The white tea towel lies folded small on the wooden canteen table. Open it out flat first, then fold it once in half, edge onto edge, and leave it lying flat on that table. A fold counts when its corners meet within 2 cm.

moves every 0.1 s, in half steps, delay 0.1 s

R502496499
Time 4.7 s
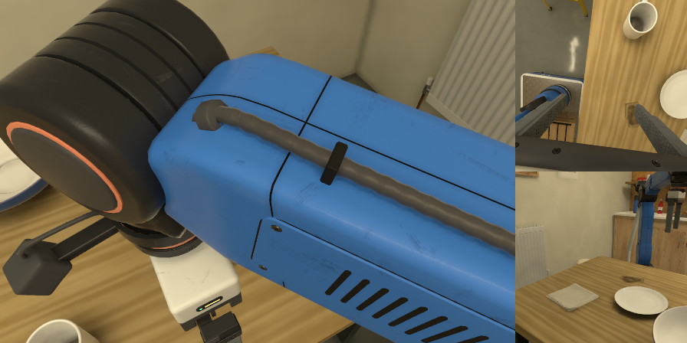C553 R482604281500600500454500589128

R503500514
R504508537500502500497
R505516561
R504520580500504500497
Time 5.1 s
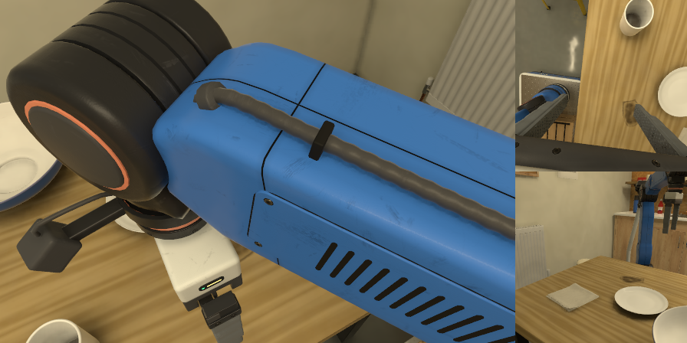C553 R482605287501600500455500589125

R505522595
R504526602503504501500
R507526603503504501500
R504526602503504501495
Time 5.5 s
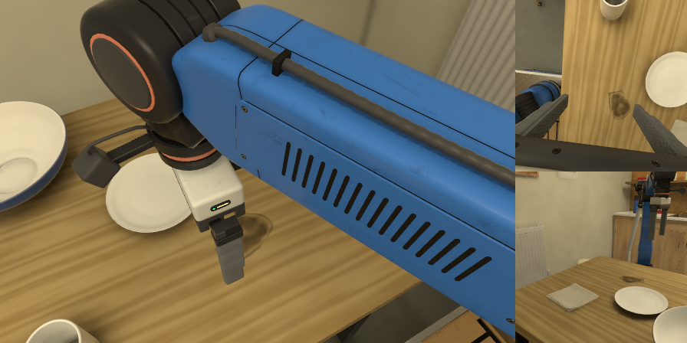C553 R482611307500600499457501590122

R505526604502504499500
R505526604502504499500
R505526604503504501500
R505526604503504501495
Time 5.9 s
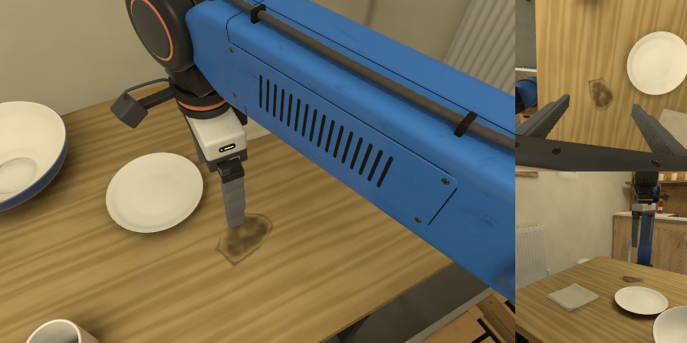C553 R482618329500600499460501591117

R505526604
R505526604504504498500
R504526602
R502528603503504501496
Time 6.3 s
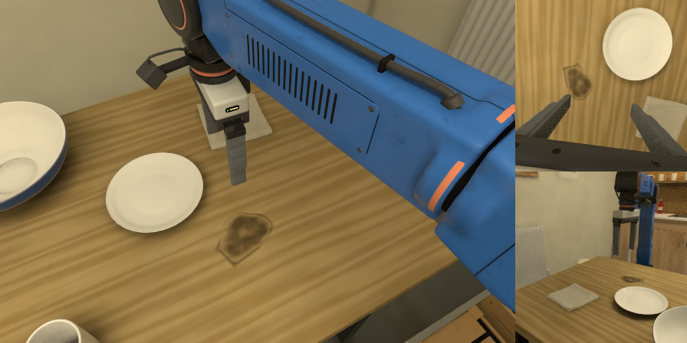C553 R483624351500600499462501593112

R504530602503504501500
R506530601502504499500
R504530602502504499500
R504532602503504501495
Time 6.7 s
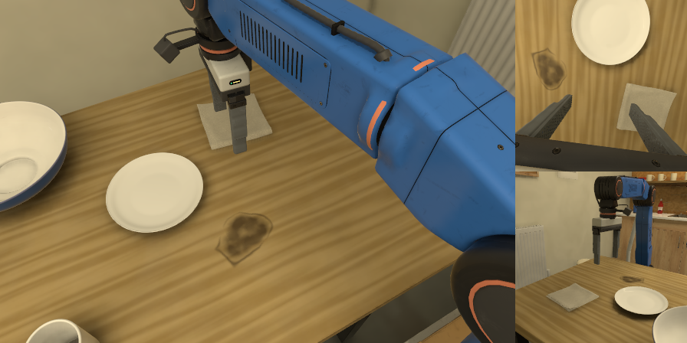C553 R483631373500600499465501594108

R505532599503504501500
R504532597501504502500
R504532597500504500500
R504530597502504499497
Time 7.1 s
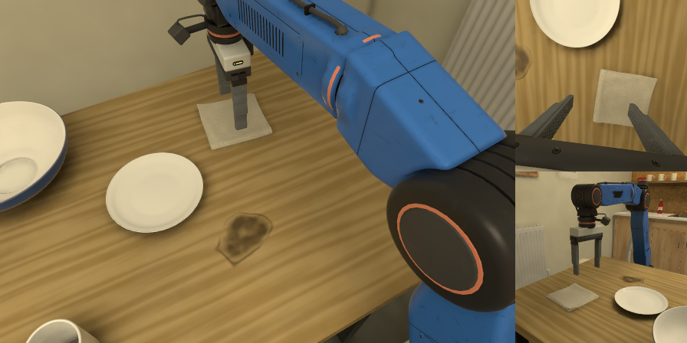C553 R483639395500600499468501595103

R504526584
R503520566503502501500
R504510541
R502502517
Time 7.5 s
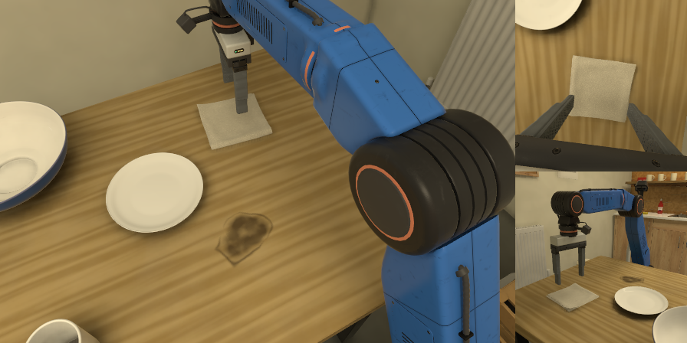C553 R484645412500600500469500595100

hold
hold
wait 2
R504494498
R504492498
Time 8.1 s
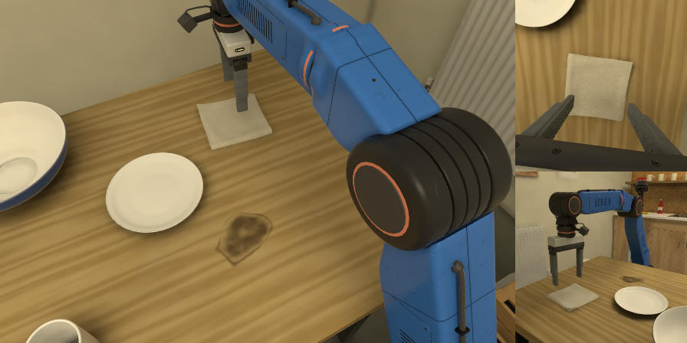C553 R484645413500600500469500595100

hold
hold
hold
R497530490
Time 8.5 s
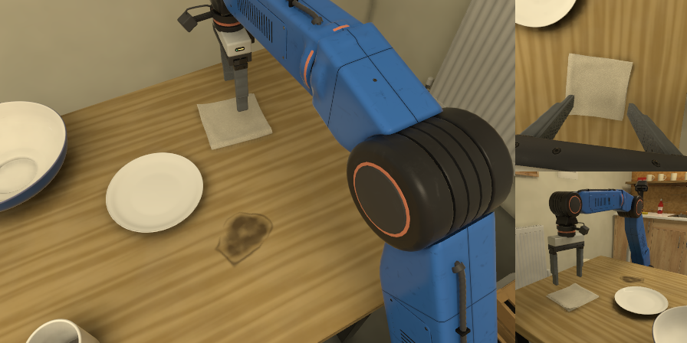C553 R484645412500600500469500595100

R495564482500496500500
R495570482
R499556489
R499540494
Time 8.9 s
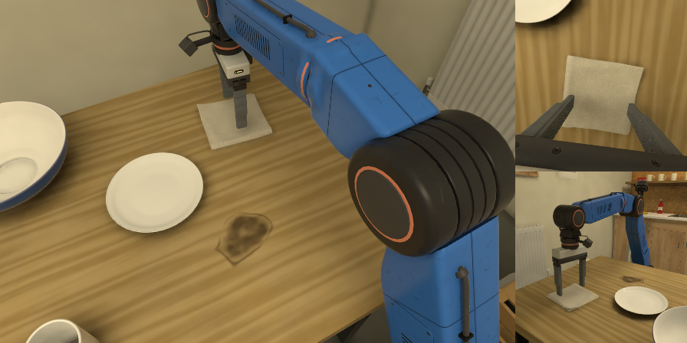C553 R482657410500600500468500595100

R501524497
R502508499
hold
hold
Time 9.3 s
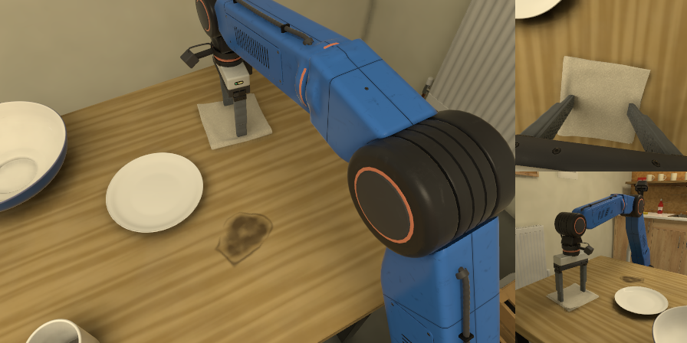C553 R482662409500600500468500595100

hold
R517500502498496501500
R533500507498494501500
R550500514500494500500
R561500517500492500500
R569500520500490500500
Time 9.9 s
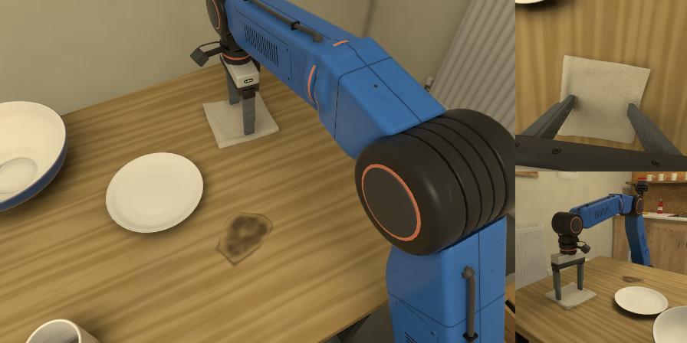C553 R488662411500600500464500593100

R572500521499488498500
R571500519499488498500
R566502517500490500500
R553502515502492499500
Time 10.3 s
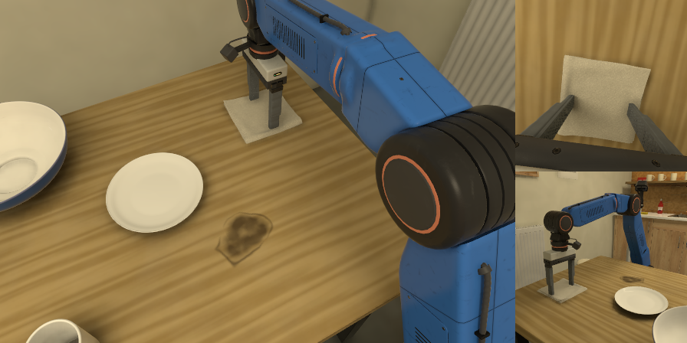C553 R502662415499600500457500590100

R541500512501494497500
R523500506
hold
R504502500
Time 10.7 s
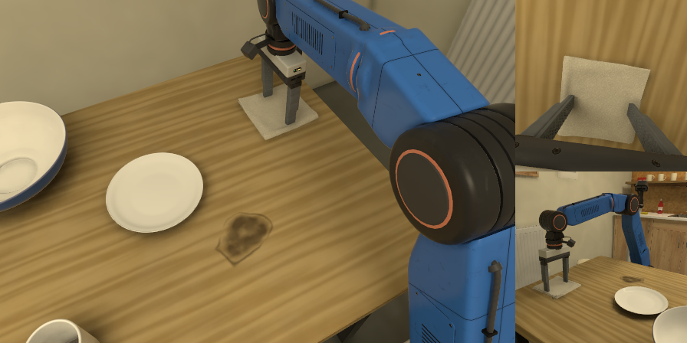C553 R510662418500600500453500588100

hold
R504498500500500500495
R504486500
R501470502500500500490
R494456514500500500490
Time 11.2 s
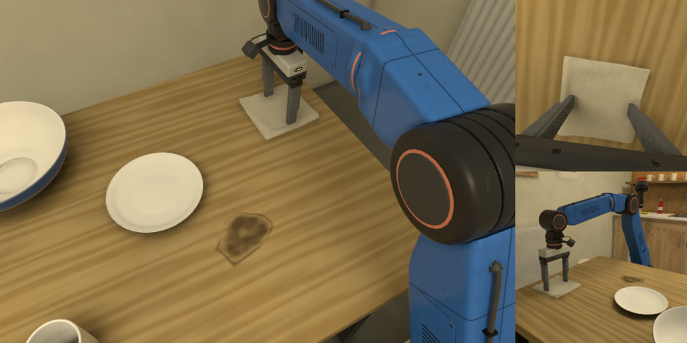C553 R510661418500600500453500588100

R484452529500500500462
R474464545
R468474555500500500477
R471484552
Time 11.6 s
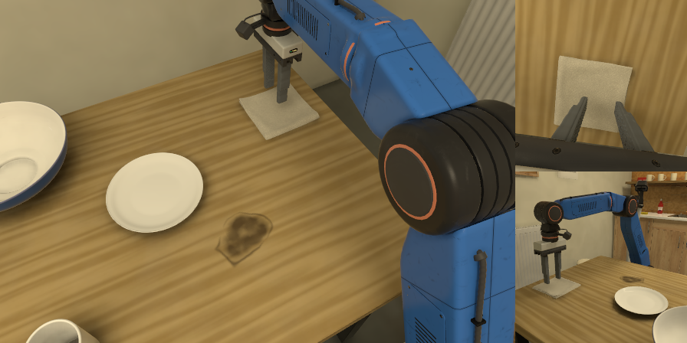C553 R506653424500600500453500588052

R478486539
R489490522
hold
hold
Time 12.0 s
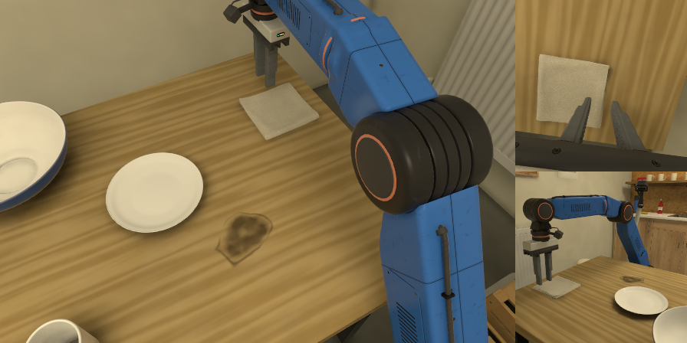C553 R501651432500600500453500588038

hold
R502496499
R502500499501500502490
R504524500510500506500
R505548502518502509500
